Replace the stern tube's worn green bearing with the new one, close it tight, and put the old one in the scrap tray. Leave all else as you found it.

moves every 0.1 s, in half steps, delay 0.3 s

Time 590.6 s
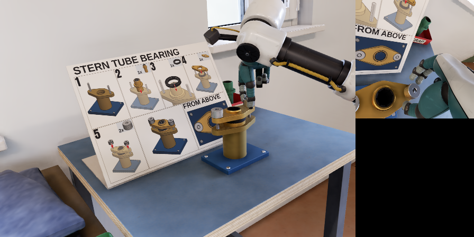C520 R539560437500600500502500600040t515519624i523575625m506575626r490541566l478540559e604544379

R501498496500462502500
R501496496500460502500
R500496498500460500500
R498496498500462500500
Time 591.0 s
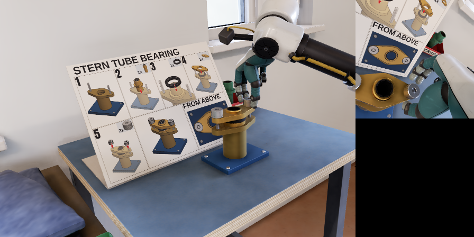C520 R539560437500600499474501596040t515519624i523575625m506575626r490541566l478540559e612544382

R498498498500462502500
R498498498500462502500
R500498498500460500500
R500498498500460500500
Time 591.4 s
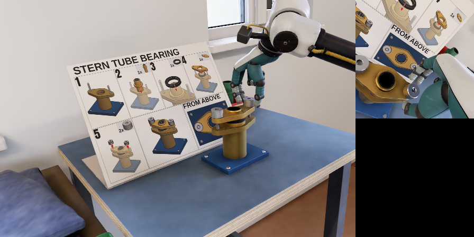C520 R539559437500600499450500587040t515519624i523575625m506575626r490541566l478540559e622541390

R498496498500462500500
R498496498500462500500
R498496498500460500500
R498498500500460502500
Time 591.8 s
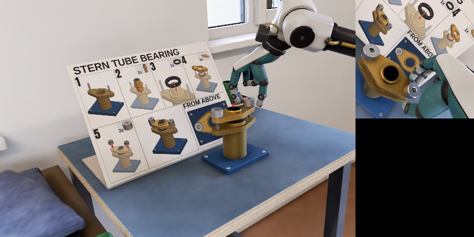C520 R539560437500600499425500567040t515519624i523575625m506575626r490541566l478540559e632535401

R498498500500462502500
R498498500500462500500
R498498498500462500500
R498498498498460500500
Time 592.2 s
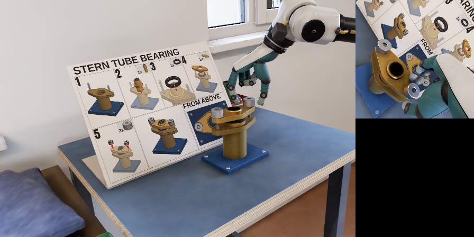C520 R539559437500600500410500543040t515519624i523575625m506575626r490541566l478540559e639524413

R498498498498460500500
R498496500500462500500
R498498498500462500500
R496498497500462500500
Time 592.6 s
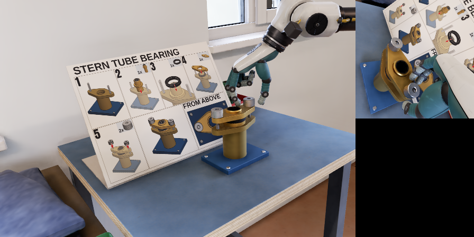C520 R539560437500600499401500516040t515519624i523575625m506575626r490541566l478540559e643513423

R498498498500460500500
R498496498500460500500
R498496498500462500500
R498496498500462500500
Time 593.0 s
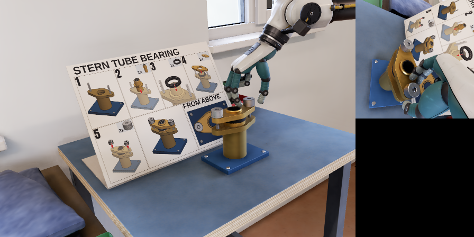C520 R539560437501600500400501491040t515519624i523575625m506575626r490541566l478540559e641505429

R498498498498460500500
R498498498500460500500
R498498498500460500500
R498498498500460500500
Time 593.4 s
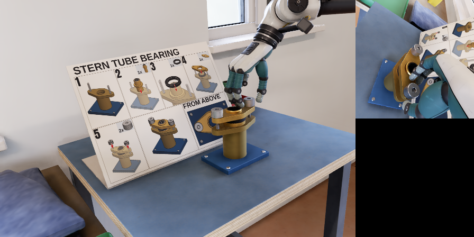C520 R539560437501600500407501464040t515519624i523574625m506575626r490541566l478540559e638505431

R498496498500462500500
R498496498500462500500
R498498498500462500500
R498498498500460498500
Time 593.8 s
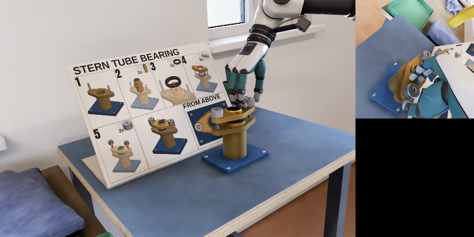C520 R539560437500600500424500435040t515519624i523574625m506575625r490541566l478540559e631510429

R500498498500460498500
R498498498500462498500
R498498498500462500500
R501498496500460500500
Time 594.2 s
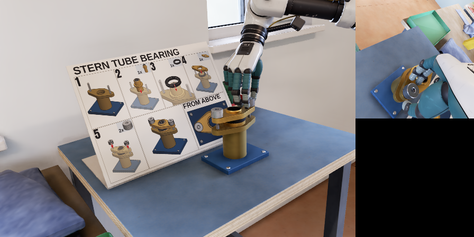C520 R539559437500600500442500419039t515519624i523574625m506573625r490541566l478540559e622515427

R501498496502464498500
R501496496500478498500
R500496498500492500500
hold
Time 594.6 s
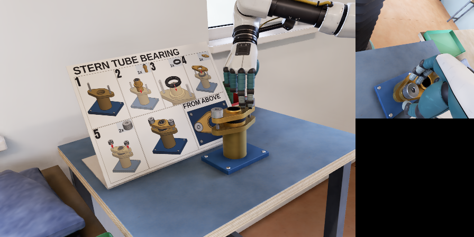C520 R539560437500600500470500405040t515519624i523574625m506574625r490541566l478540559e612519424

hold
Rt500505500i500495500m500495500
hold
Rt500504500i500495500m500494500
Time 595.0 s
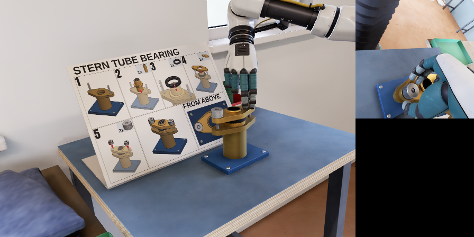C520 R539560437500600500480500402040t515519624i523574625m506575625r490541566l478540559e608520423

Rt500504500i500495500m500494500
Ri500495500m500495500
Rt500504500i500494500m500494500
Rt500499500i500494500m500494500
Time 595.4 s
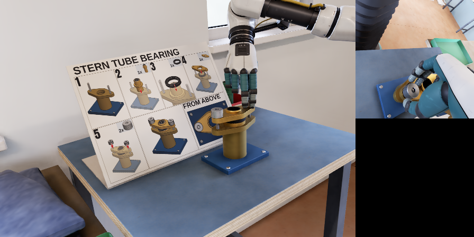C520 R539560437500600500480500402031t515524624i523570626m506570626r490541566l478540559e608520423

Rt500499500i500499500m500494500
Rt502521494i499490497m500491496r500500499l501500499
Rt505541482i497481492m499483490r500500497l501500498
Rt506546476i496477490m499479487l501500497
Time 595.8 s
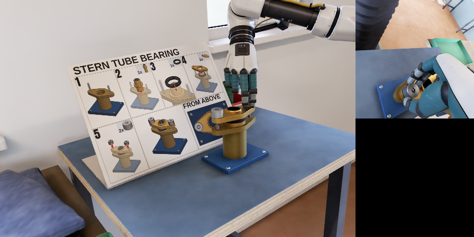C520 R539560437500600500480500402023t515526625i524564626m506563626r490541566l478540559e608520423

Rt505539482i497481492m499483490r500500497
Rt504536484i498480492m501484492r500500497l500500498
Rt504538482i499477491m503485492l500500498
Rt505543477i497475489m501481490r500500497l500500498
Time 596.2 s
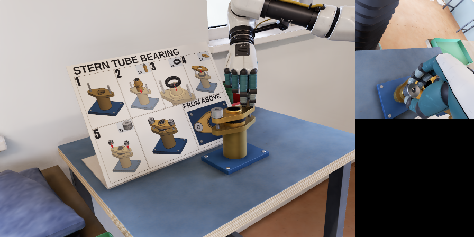C520 R539560437501600500480500402017t516530624i521564626m502559624r490541563l479540557e608520423

R501496496500502500500t503537482i497479491m501484492l500501498
R505496497500516498500t505541479i493479491m498481490r500500497l500501498
R504496499502530498500t509541479i491482491m496480489l500501498
R502496498502538500500i495479491r499501498l500501498
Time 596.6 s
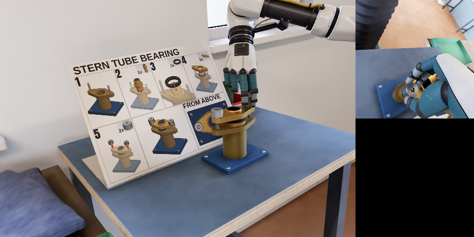C520 R538560437500600500480500402017t515529624i527562625m507561625r490541561l479540554e608520423

R500496498500540500500t510538481i497480491
R502496498500542500500t512543477i497477490m494478488r500501499l500501499
R502496498500542500500t514547473i495475489m494475486r500501499
R505496497500540500500t515549470i494475488m493474485
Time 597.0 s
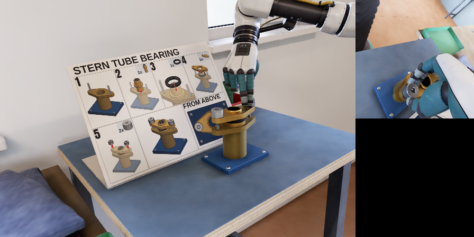C520 R539560437500600500460500409018t510529623i524562625m511562625r490541557l478541552e614518425

R505496497500540500500m494473484r500501499
R503496496502540500500t516548470m497475485
R503496496502540500500i494474487
R503496496500540500500
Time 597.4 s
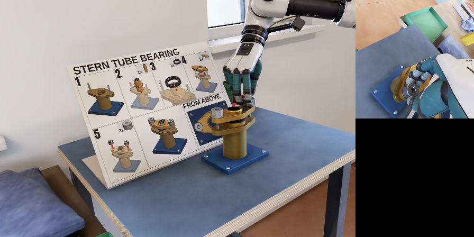C520 R539560437500600499435500424016t510530623i526561625m507562625r490542556l478542551e624514428

R503496494500542498500
R503496494500542498500
R501496494500540500500t516548470i492473487
R501496494500540500500
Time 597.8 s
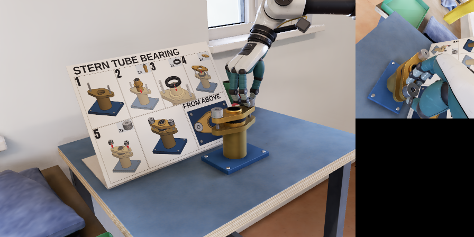C520 R539560438500600499418500443016t511530623i526561625m507561625r490543556l478542551e633508430

R501496494500540500500
R501496492500540498500
R501496492500538498500t515549469i493472485
R499496492500524500500
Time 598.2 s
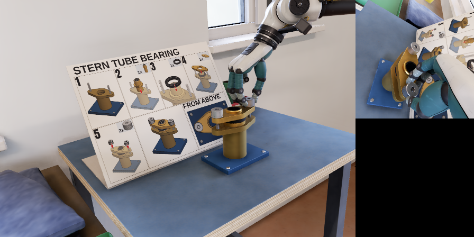C520 R539560438500600499404500472017t513530623i526562625m507561625r490543556l478542551e639504430

R499496492500510500500
R500496490
R500496488500500500500t510549469i495470485m498478486
hold
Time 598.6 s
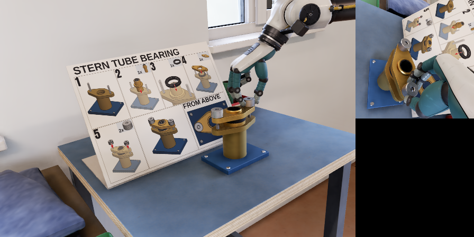C520 R539560438500600499400500493017t517530624i524563625m507560625r490543556l478542551e642506428

Rt505548470i495469485m499480487
R498496486498502500500
R498494486498516500500
R498494488500530500500t503548471m500482489
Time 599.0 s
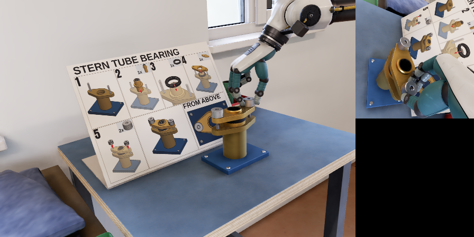C520 R539560439500600500400500494016t524530623i523565625m506558624r490543556l478542551e642506428

R498494488500536500500
R498494488498538500500
R498496486498538502500t501548470i495472487m498479486
R496496485498538502500
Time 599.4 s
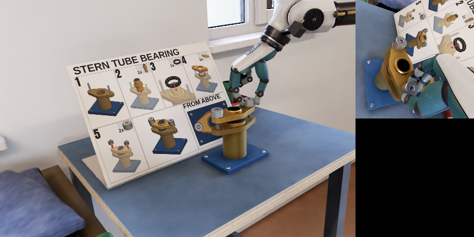C520 R539560439500600500400500508016t522530623i524564625m506558624r490543556l478542551e642509426

R496496485498538500500
R494496487498538500500
R494496489498538500500
R494496489498538500500
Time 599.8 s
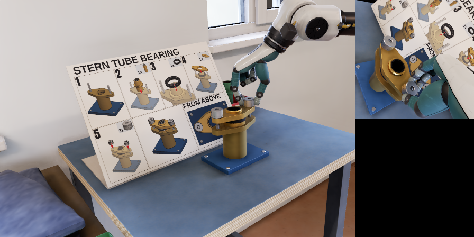C520 R540560438500600500405500531016t521530623i523565625m505558624r490543556l478542551e642518418

R493496491498538500500
R493496491498538502500
R491496491498538502500
R491496493498536502500
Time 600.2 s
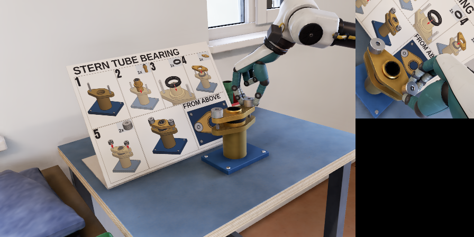C520 R540560438500600500419500558016t521531623i522565625m505558624r490543556l478542551e636530407

R491496493498524500500
hold
hold
R491496495498516502500
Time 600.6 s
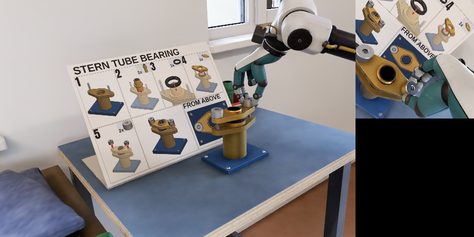C520 R540560438500600500435500576016t521531623i522565625m505558624r490543556l478542551e628538396

R491496495498532502500
R491494493500540502500
R491494495500540502500
R489496494498540502500t502547472i497470487
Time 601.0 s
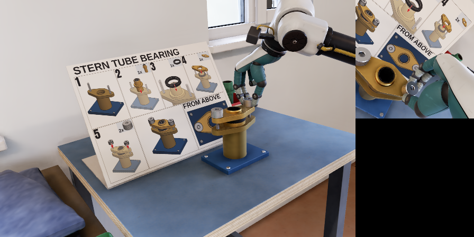C520 R540560438500600500444500583016t521530623i522565625m505558624r490543556l478542551e625540393

R488496496498540502500
R488496496500542500500
R490496497500540500500t504547471i494473488
R490496497500540500500
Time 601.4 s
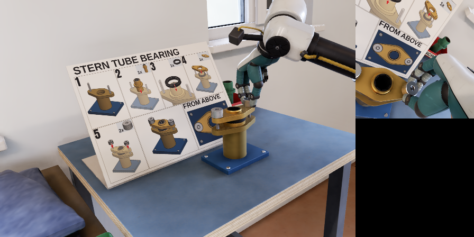C520 R540560437500600500469500595016t519530623i525564625m505559624r490543556l478542551e616543384

R492496499498540502500t509547471m499475485
R492496499498540502500
R494496499498538500500t514547470m499474484
R494496499500526500500
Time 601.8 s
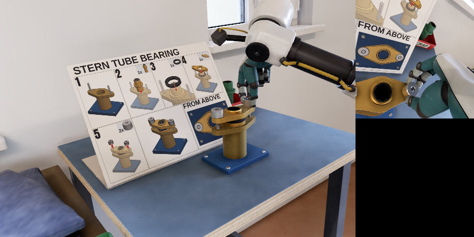C520 R540560437500600501494499600016t513531623i527562625m506561625r490543556l478542551e606544379

hold
Rt515547470i492475488m500475485
hold
R494496499498502500500t516548470i492474488
